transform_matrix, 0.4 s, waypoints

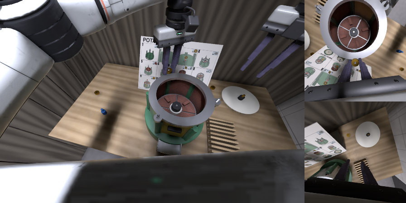R 427 -389 277, 0 0 -100, -73 -68 0, 44. L 494 -93 235, 0 0 -100, -32 95 0, 27. Base. Head -3 56. Camera 141 -4 522, 56 -3 -83, -5 -100 0
right matrix: 0.684 -0.730 -0.001 0.427 -0.730 -0.684 0.003 -0.389 -0.003 -0.002 -1.000 0.277; gripper: 0.044
left matrix: -0.947 -0.322 -0.002 0.494 -0.322 0.947 0.001 -0.093 0.002 0.002 -1.000 0.235; gripper: 0.027
base: 0.000 0.000 0.000
head: -0.052 0.977

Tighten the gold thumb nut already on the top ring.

right matrix: 0.684 -0.730 -0.001 0.427 -0.730 -0.684 0.003 -0.389 -0.003 -0.001 -1.000 0.277
left matrix: -0.870 0.494 0.001 0.494 0.494 0.870 0.004 -0.093 0.001 0.004 -1.000 0.234; gripper: 0.000
head: -0.050 0.976
